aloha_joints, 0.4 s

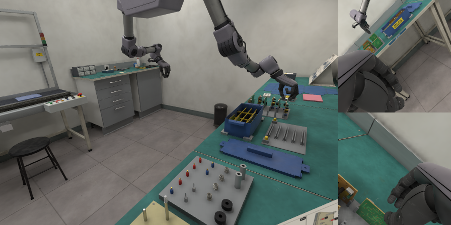R joints 15 18 50 -26 -56 89, 459 -554 120, 2 -5 -100, 19 -98 5, 15, tips 15 32 124, 22 61 126, 5 62 125, -11 40 66, -27 38 59. L joints 8 26 86 68 -96 -95, 408 324 196, 5 -9 -99, 10 99 -9, 8, tips 15 -35 124, 21 -58 125, 5 -58 125, -11 -40 66, -27 -38 59. Torso joints 707. Base. Camera -670 -659 427, 69 62 -36, 65 -76 -6
[0.140, 0.456, 1.499, 1.191, -1.672, -1.655, 0.08, 0.015, -0.035, 0.124, 0.021, -0.058, 0.125, 0.005, -0.058, 0.125, -0.011, -0.040, 0.066, -0.027, -0.038, 0.059, 0.253, 0.313, 0.865, -0.448, -0.985, 1.551, 0.15, 0.015, 0.032, 0.124, 0.022, 0.061, 0.126, 0.005, 0.062, 0.125, -0.011, 0.040, 0.066, -0.027, 0.038, 0.059, 0.707, 0.000, 0.000, 0.000]

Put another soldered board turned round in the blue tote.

[0.140, 0.456, 1.498, 1.192, -1.672, -1.655, 0.08, 0.015, -0.036, 0.124, 0.021, -0.059, 0.125, 0.005, -0.058, 0.125, -0.011, -0.040, 0.066, -0.028, -0.038, 0.059, 0.373, 0.289, 0.633, -0.522, -0.944, 1.681, 0.15, 0.015, 0.032, 0.124, 0.022, 0.062, 0.126, 0.005, 0.062, 0.125, -0.011, 0.040, 0.066, -0.027, 0.038, 0.059, 0.707, 0.000, 0.000, 0.000]
